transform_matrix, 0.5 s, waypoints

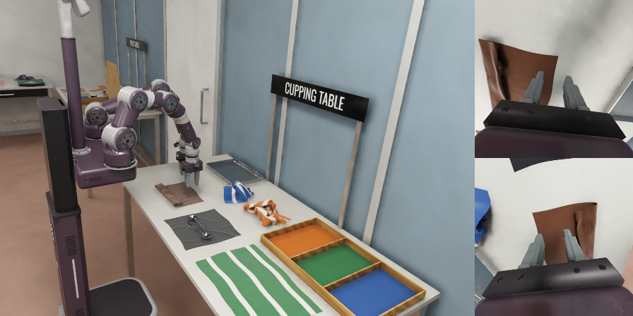R 440 -63 96, 0 0 -100, -100 1 0, 40. L 492 122 79, 4 6 -100, 100 1 4, 40. Base. Camera -288 -1559 885, 52 78 -36, 84 -53 6
right matrix: -0.007 -1.000 0.001 0.440 -1.000 0.007 0.002 -0.063 -0.002 -0.001 -1.000 0.096; gripper: 0.040
left matrix: -0.008 0.999 0.038 0.492 0.998 0.005 0.064 0.122 0.064 0.038 -0.997 0.079; gripper: 0.040
base: 0.000 0.000 0.000

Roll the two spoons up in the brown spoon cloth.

left matrix: 0.005 1.000 0.003 0.486 1.000 -0.005 0.003 0.108 0.003 0.003 -1.000 0.077
